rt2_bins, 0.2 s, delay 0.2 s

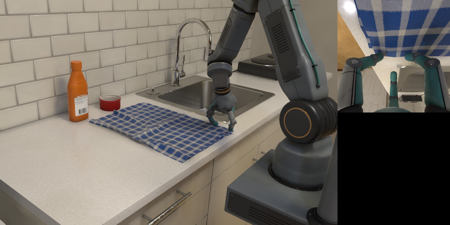R 398 -189 931, 0 -37 -93, 87 -46 18, 55, tips 0 -35 146, 30 19 146, -31 18 147. Camera -139 882 1412, 56 -74 -36, -78 -62 5

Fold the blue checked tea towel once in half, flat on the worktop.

0 129 129 127 128 128 128 182 128 135 126 120 124 126 136 123 126
